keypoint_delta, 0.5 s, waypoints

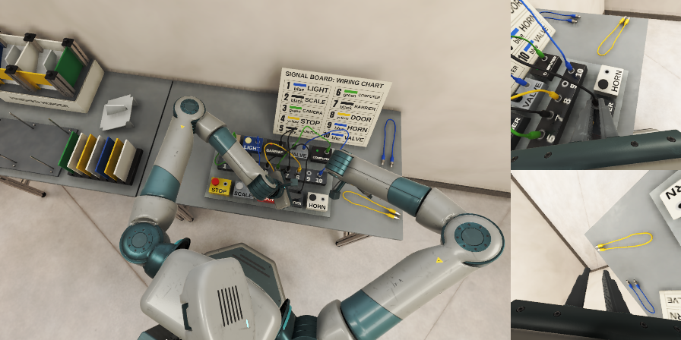R 416 940 270, 68 73 -10, -39 47 79, 28. L 163 1079 303, 55 82 14, 26 0 -97, 13. Base. Camera 1157, 0 94 35, 100 0 0

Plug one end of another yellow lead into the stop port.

R500500500 L500518500496501513502501489 B500500500
